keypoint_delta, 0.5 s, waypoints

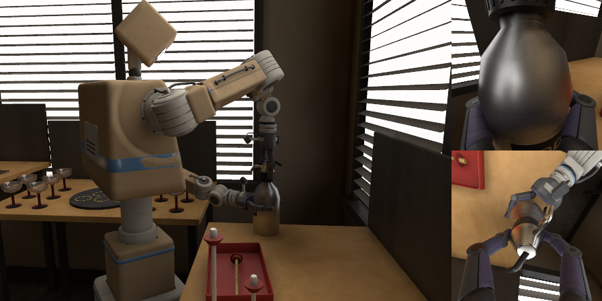R 145 286 1178, 0 100 1, -17 -1 99, 42, tips 0 -30 145, 0 29 146. L 171 397 1162, 86 -1 -51, -51 0 -86, 65, tips 0 44 145, 0 -37 144. Base. Camera 1286, 0 17 99, 100 1 0

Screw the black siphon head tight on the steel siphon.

R500500499454500531545501471t500531488i500457479 L500499500508501513492501488t500460490i500556474 B500500500
